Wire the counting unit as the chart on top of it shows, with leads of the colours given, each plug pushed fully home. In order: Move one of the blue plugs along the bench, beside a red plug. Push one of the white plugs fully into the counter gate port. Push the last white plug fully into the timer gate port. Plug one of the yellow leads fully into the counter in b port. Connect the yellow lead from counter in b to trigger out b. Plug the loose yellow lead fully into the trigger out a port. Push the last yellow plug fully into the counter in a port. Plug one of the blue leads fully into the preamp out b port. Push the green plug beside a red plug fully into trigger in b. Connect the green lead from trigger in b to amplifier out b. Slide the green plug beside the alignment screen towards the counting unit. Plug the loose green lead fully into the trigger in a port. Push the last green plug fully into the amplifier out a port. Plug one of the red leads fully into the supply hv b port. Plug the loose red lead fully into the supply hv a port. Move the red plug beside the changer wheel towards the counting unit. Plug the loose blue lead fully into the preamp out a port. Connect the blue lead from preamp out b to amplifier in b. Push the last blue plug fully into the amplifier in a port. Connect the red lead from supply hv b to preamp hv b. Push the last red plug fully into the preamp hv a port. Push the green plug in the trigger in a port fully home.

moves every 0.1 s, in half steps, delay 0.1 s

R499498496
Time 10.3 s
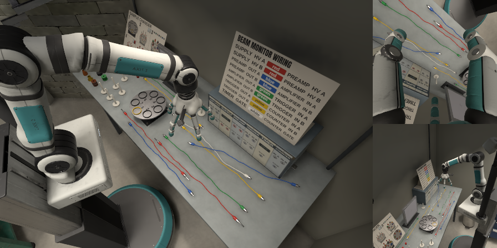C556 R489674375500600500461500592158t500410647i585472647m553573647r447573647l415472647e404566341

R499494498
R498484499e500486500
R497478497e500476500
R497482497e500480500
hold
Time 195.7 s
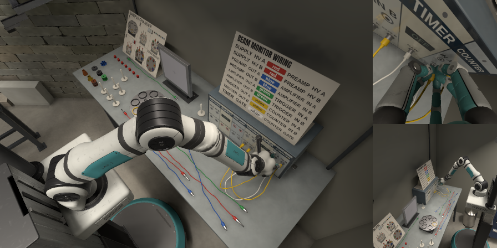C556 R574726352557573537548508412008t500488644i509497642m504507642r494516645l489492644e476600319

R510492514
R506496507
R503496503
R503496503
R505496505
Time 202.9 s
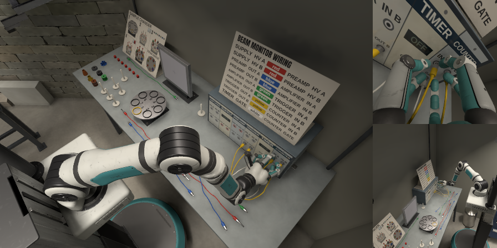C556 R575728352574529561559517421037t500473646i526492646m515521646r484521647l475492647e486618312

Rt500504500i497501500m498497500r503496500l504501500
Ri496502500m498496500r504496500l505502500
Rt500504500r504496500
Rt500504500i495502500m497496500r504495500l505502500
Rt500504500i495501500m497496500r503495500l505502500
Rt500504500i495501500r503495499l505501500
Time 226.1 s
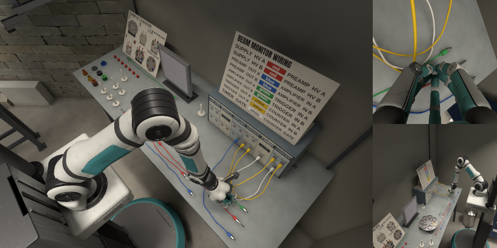C556 R529750320550585484445517418010t500487647i512496646m508510647r493511647l487496647e474598325

R548520480
R545518483
R526518488
R505518496
R498516501
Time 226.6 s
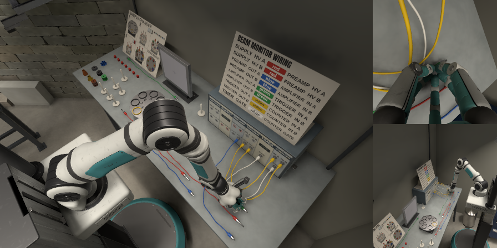C556 R539756316550585483445516418010t500487647i512496646m508510647r493511647l487496647e479605322

R498514499
R505508488
R514502475
R518502468
R520502467l498501500
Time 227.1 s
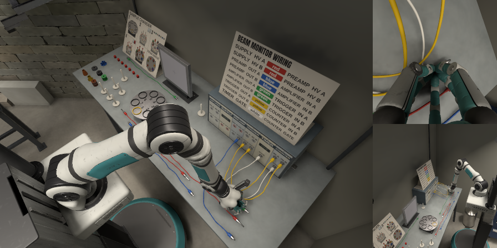C556 R541759314551584483446516418010t500487647i512496646m508510647r493511647l489496646e481608320

R520500467
R520500467
R518500468l498501501
R518500470
R518500470
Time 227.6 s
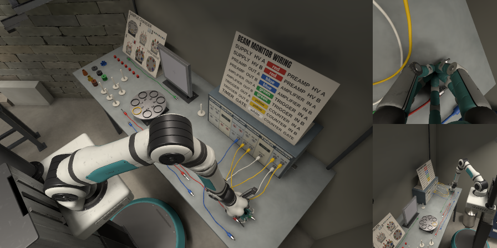C556 R546759305551585483446516418010t500487647i512496646m508510647r493511647l488496646e482609314

R519500472
R512500482
hold
Rl498501501
Rl497501502
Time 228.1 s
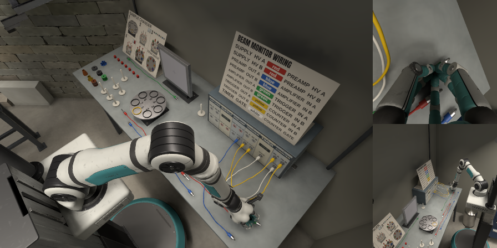C556 R550758300551585483446516418010t500487647i512496646m508510647r493511647l488496646e483610310

hold
R497492497
R497480497t500499500r500500499
R498462499t500496500i504499500m502503500r498503500l494499501
R498446501t500497500i502500500m501502500r499501500l498499500
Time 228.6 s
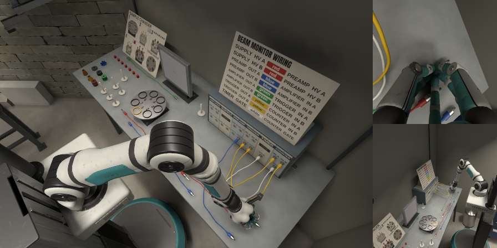C556 R550757300551585483445516418010t500487647i512496646m508510647r493511647l486497648e482609310

R492452502499510498500t500497500i503499500m502503500r498503500l498498499
R486472502500522492500t500495500i505498500m503505500r497504500l497498499
R477488509497528488500t500492500i508497500m505507500r495507500l493497499
R473492516495530489500t500490500i510496500m506509500r493509500l490497500
R469496523493530490500t500490500i510497500m506508500r493509500l490497500
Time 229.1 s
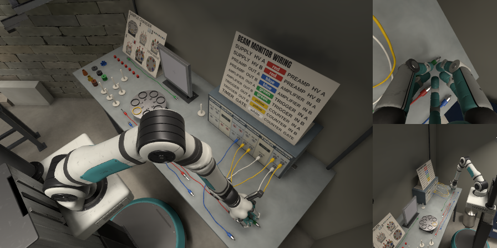C556 R547747301552581474434519427025t500479647i519494646m512517646r489516647l481494646e477601316

R469500530490530488500r495506500
R473506529488530489500t500497500
R480510524488528489500
R488512516491526490500
R494512508491522492500
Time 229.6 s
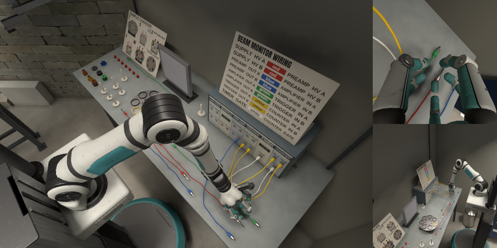C556 R541749308550572453419521446042t500471647i527491646m517523646r483524647l472491647e478607330

R497508503494514493500
hold
hold
R518500484
R537504471500498500500
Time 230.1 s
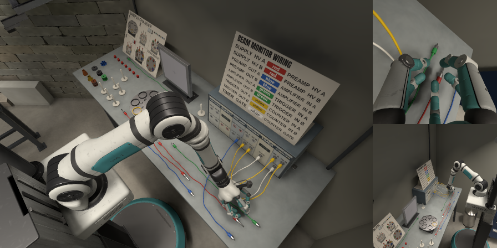C556 R540750308548569446415522452042t500471647i528491646m517523646r483524647l472491647e479610333

R542508465500496500500
R540506466502494499500
R540502466502494499500
R537504469
R528510475500498500500
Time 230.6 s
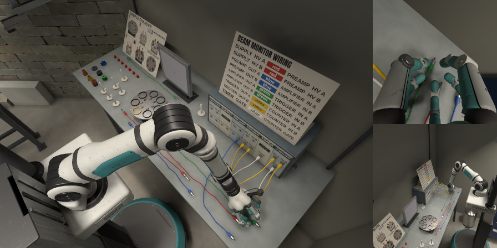C556 R551752300550569448417522450042t500471647i528491646m517523646r483524647l472491647e483614325

R516516485
R506518492
R501514498
R499510498
R498506499t500502500i499500500m499499500r501499500l502500500
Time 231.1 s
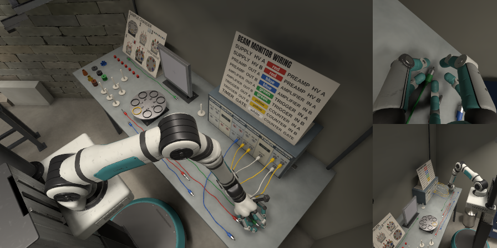C556 R556756296550569448417522449042t500471647i528491646m517523646r483524647l472491647e485619322

R498506499t500506500i496501501m497496501r502496501l504501501
R499506498t500509500i493502501m495494501r503494501l506503501
R499508498t500511500i490503500m494492500r504492501l508504501
R498508499t500506500i494502500m496495500r501496501l503502501
R498506499t500505499i494502499m496495499r497501500l504503500
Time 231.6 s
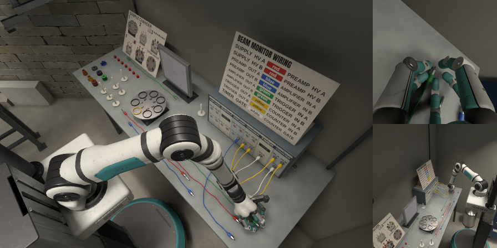C556 R556758296550570449417522449027t500479647i522493647m513519647r489518646l481492646e486620322

Ri497501498m498497498r499497499l501503499
Rt500504498i495502497m497495497r501494498l504504498
Rr501494498l503504497
R498500499t500504498i494502497m497495497r502492497l506505496
R498488499t500506496i491503495m494492495r504489494l510507494
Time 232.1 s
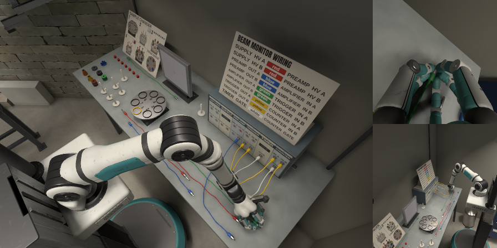C556 R556758296550570449417522449015t500485645i515495645m509512645r493516645l485491646e486621322

R498476499t500505498i494502497m496495497r503490496l508507496
R498466499t500505497i493502496m496494496r504488494l510508494
R499460498t500505498m496495497l510508494
R499456498t500505497i493503496m496494496r504487493
R499452502500498500500
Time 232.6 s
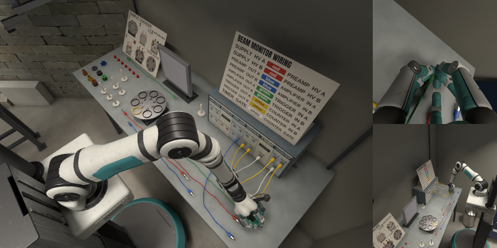C556 R556752296550569449417522449008t500489643i510496642m505508642r495515645l488492645e484615322

R497448518499484498500
R491448534501472496500
R471458546502466499500
R455470552503464503500
R445478553504464505500
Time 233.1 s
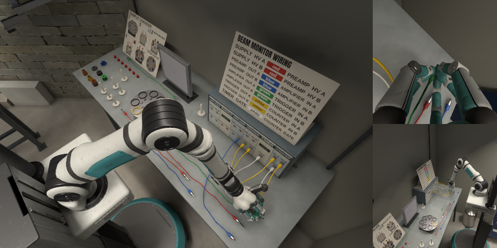C556 R554740303559569459428523435007t500489643i510496642m505507642r495515645l488492645e477602322

R440484552504466507500
R439492549505466509500
R440496546505466511500
R444498545507466510500
R449496546509466508500
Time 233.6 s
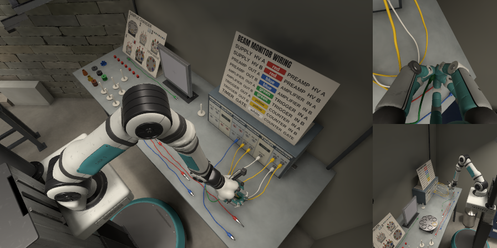C556 R538736318564575482451522416007t500489643i510496642m505507642r495515645l488492645e470592323

R459494545509466508500l510508494
R470490546509466508500
R485486550508464506500
R497484555509464502500l510508493
R513478559508464500500
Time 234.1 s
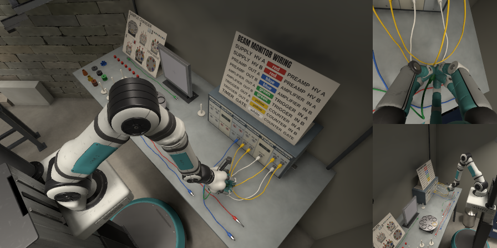C556 R529735332560579508479525406007t500489643i510496642m505507642r496515645l488492645e465586322

R524474564506464498500
R536472567503464495500
R543472571502464493500
R550474573500464492500
R554478574497466490500
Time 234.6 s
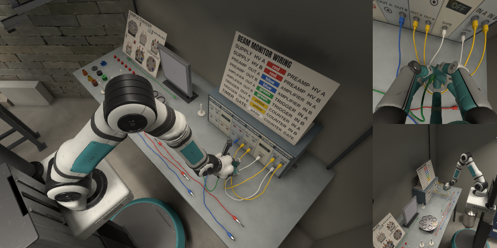C556 R536728351556577530512529405007t500489643i510496642m505507642r496515645l488492645e463585323

R558484573497466490500
R560492570495466491500
R551500554495474491500
R538504537496482493500
R520502517497490497500
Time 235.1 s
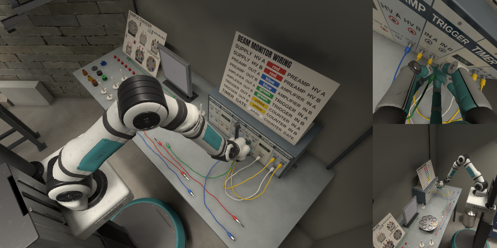C556 R552725370551575543542522412007t500489643i510496642m505507642r496515645l488492645e468592328

R505498503499496498500
hold
hold
hold
hold
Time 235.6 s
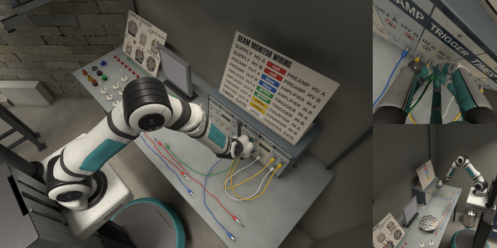C556 R554726372550574544546520414007t500489643i510496642m505507642r496515645l488492645e470594329

hold
hold
hold
hold
hold
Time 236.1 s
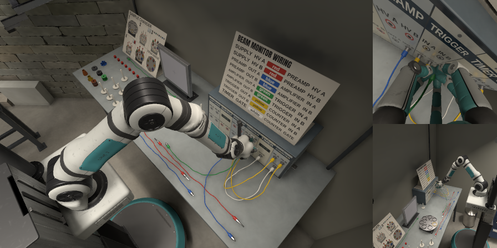C556 R554726372550574544546521414007t500489643i510496642m505507642r496515645l488492645e470594329

R505498511
R512498520502500499500
R509498518
R507496509
R505496505
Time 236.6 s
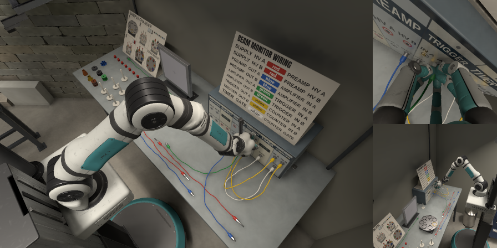C556 R557726376550574545546521414007t500489643i510496642m505507642r496515645l488492645e470595330

R503496503
R504494505
R506494507
hold
hold
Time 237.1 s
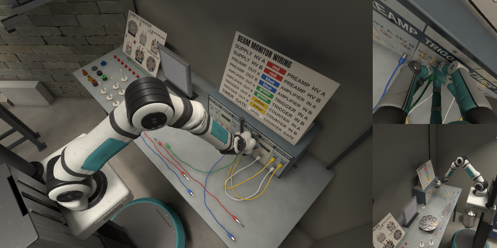C556 R557725376550574545546521414007t500490643i509497642m505507642r495515645l488492645e470595331

hold
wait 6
R499498502511500488500r505488494l510507494
R496500499521500477500t500501499i497501498m499498498r502491495l506506495
R495502497523500473500t500493502i506498502m505506502r497499499l497502499
R497500497525500472500t500486503i514496504m510512504r492506501l489500501
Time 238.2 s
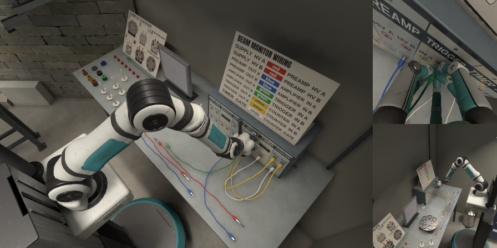C556 R557725377556567550548524415008t500489643i510497642m505508642r495515645l488492645e472597330

R496500495525500472500t500486503i515496504m510513505r491507502l487499502
R494502493523500473500t500490502i511497503m507510503r491506502l488500502
R491506492523500473500r492503502l491500502
R491510492522500475500r497500500l498500500
R491514492514500484500l501500500
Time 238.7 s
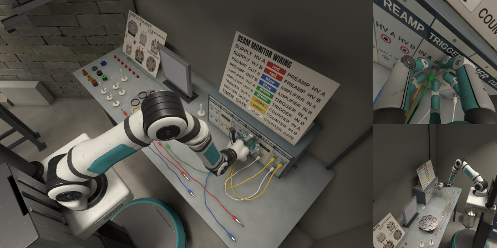C556 R557725376569538561554529421036t500474647i524492646m515521646r485522647l474492646e478606329

R494514493r501499500
R496508495
R497500497r501500500
hold
Rt500502500i498500500m499499500r502498500l501501500
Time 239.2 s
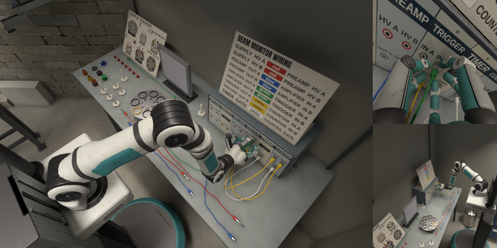C556 R556728375572529563556529423037t500474647i525492647m515522646r484521647l475492646e481612328

Rt500505500i495501500m498496500r503496500l504502500
Rt500505500
Rt500505500i495502500m497496500r503495500l504501500
Rt500505500i495502500m497496500r503496500l505501500
Rt500505500i495502500m497496500r503496500
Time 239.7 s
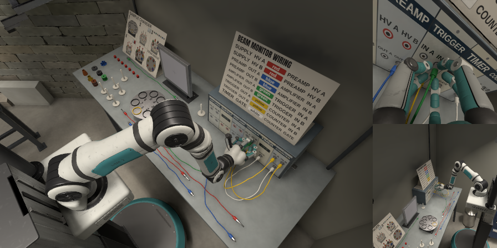C556 R556728375572529563556529423027t500479647i520493647m513518647r487517647l479493646e481612328

Rt500505500i495502500m497496500r504495500l505501500
Rt500505500i495502500m497496500r504495500l505502500
Rt500505500i495502500m497496500r504495500l505502500
Rt500506500i494502500m497496500l505502500
Rt500501500i494502500m497496500r500499499l501500500
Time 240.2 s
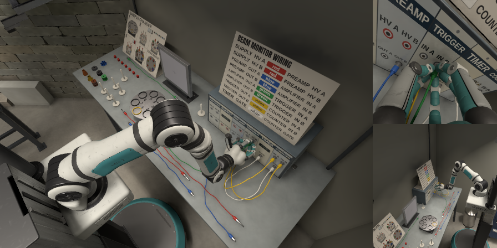C556 R555728375572529563556529423012t500487648i513496647m509512647r492512648l485495647e481612328

Rt500500499i499500499m497495499
Rt500502499i497501498m499498499r502497498l503501499
Rt500510495i489503493m495492494r508488493l512504493
Rt500516492i480507488m490486489r514482488l521507488
Rt500520488i474508482m486481483r516477482l526509482
Rm486481484
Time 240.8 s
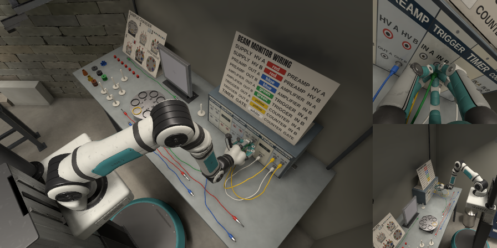C556 R556728375572529563556529423009t500488647i511497647m507510646r492511647l486495647e481612328

Rt500518489l524508484
Ri476507483
R498498501499500502500
R500496500495502505500
R503496503495502505500
R505498505
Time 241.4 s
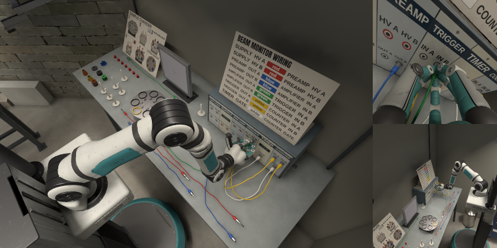C556 R556728375571531563555529422008t500489647i510497647m507509646r493512647l487496647e481611328

R509498508
R511498509
R513498511
R516500514
R514500513
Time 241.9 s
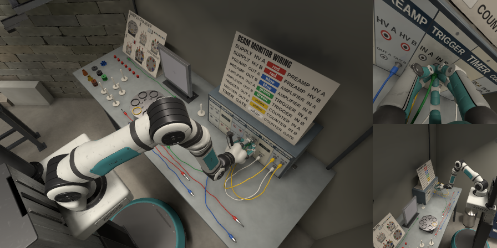C556 R557728376571533562555529422008t500489647i510498647m507509646r493512647l487496647e480611329

hold
hold
R509500508t500512493i483505489m491487490r511484489l516505490
R504500505t500503499i496501498m498497498r503496498l504501498
R501500504t500499500i501500500m500501500r500501500l499500500
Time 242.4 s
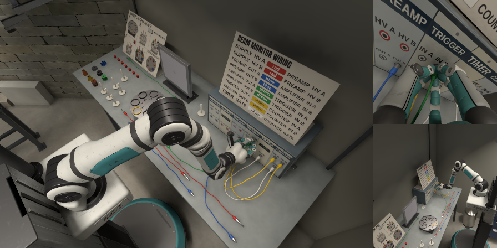C556 R557728376571533562555529422008t500489647i510498647m507510646r493512648l487496647e480611329

R501500502
R498500501t500499499m500500499r500500499
R496500499t500499499i501499499m501500499r499500499l499500499
R493500496t500496499i503499499m502502499r498502499l497499499
R487498491498500501500t500497500i503498500m501501500r499500499l498499500
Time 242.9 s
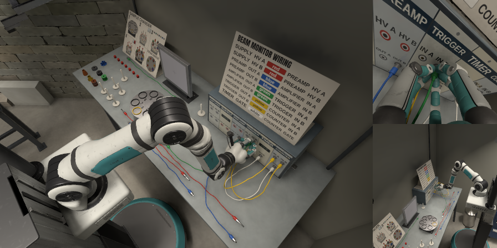C556 R557728376571533562555529422014t500487646i513497647m508512646r491514648l485496647e480611329

R481488485495500505500t500495500i506497500m503504500r497502499l496498500
R480476481491500511500t500493500i507497500m504506500r496504499l494498500
R482460480484500517500t500491500i509497500m506508500r495506500l491497500
R482450482479500523500t500489500i510496500m507509500r494508500l490496500
R482442482477498527500
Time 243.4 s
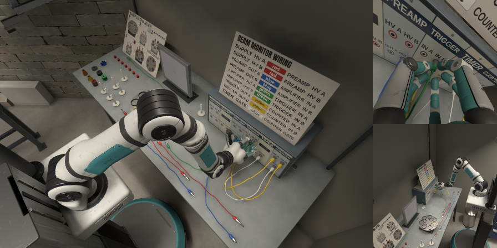C556 R552722372567546558552527419030t500477646i521494646m513519646r487519646l477493646e476601327

R479440483476496526500t500502500i498500500m499499500r501498500l502500500
R468454482479488512500t500509500i492503500m495494500r505493500l508503500
R452476485482478501500t500511500i489504500m494492500r507490500l511504500
R435496491483472499500t500511500i489504500m494491500r507491500l511504500
R419510500484470501500t500504500i495501500m496494500r503495500l505502500
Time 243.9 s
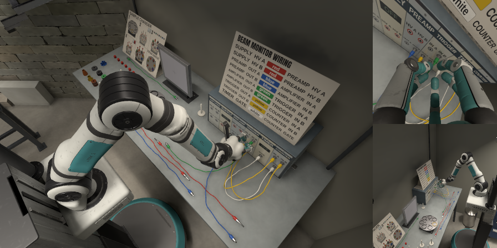C556 R542712367554564554558518421023t500482646i518494647m512517646r489515647l480494647e461583323

R412520506487468504500t500504500i496501500r503496500l505502500
R409524507487468506500t500501500i499500499m499500500r501498499l502500499
R409528509487470506500t500506497i491503495m495494496r506492495l509503495
R410534513490470507500t500501500i499501500m499499500r500499500l502500500
R411536515490470509500t500502499i498501499m498498499r502497499l503501499
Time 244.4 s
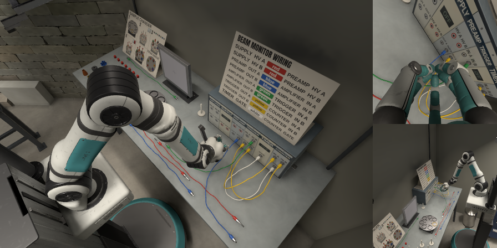C556 R518719370536574558578510439008t500488645i511497645m508511645r494509645l488496645e457579323

R412538513490470509500t500507496i490503494m494491494r506491493l510504494
R415538514492468509500t500500501i501499501m500500501r499501501l500500501
R415538516492468509500t500501500i498500499m498498499r501498499l503501499
R420538517492468509500t500506497i491503495m494492495r506492495l510504495
R421538516494466508500t500499501i501500501m500500501r499502501l500500501
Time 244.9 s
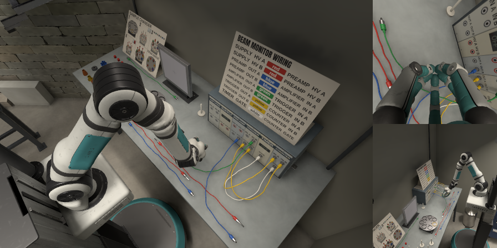C556 R494730375513580558592513463008t500488646i511497645m508511646r494509646l489496646e458582328

R427538515493466506500t500499501l498500501
R431540513493466506500
R439540511495466505500
R446538509497466503500
R455536509497466503500
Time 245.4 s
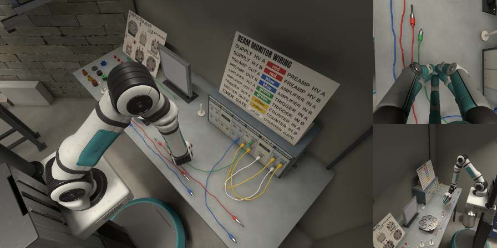C556 R473743379488584553599516496011t500487647i512496647m508511647r493511647l487496647e463590337

R463534509496468501500
R476530505498472499500
R488522501499476498500
R493512498500486500500
hold
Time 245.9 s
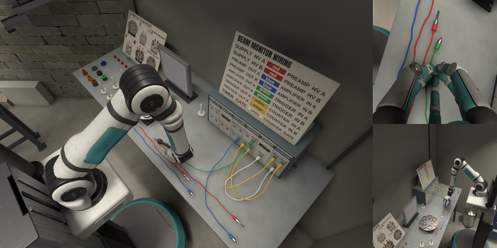C556 R467750381476585547597516519011t500487647i512496647m508511647r493511647l487496647e466596343

hold
hold
R488508518
R477518536502498499500
R473520543
R474518539
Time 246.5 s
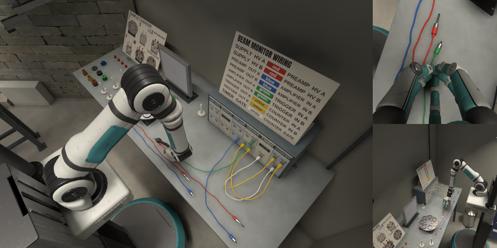C556 R465752384476585547597516520011t500487647i512496647m508511647r493511647l487496647e466599346

R483518521
R495518505
R501516498
R504514499
R515510500500496500500
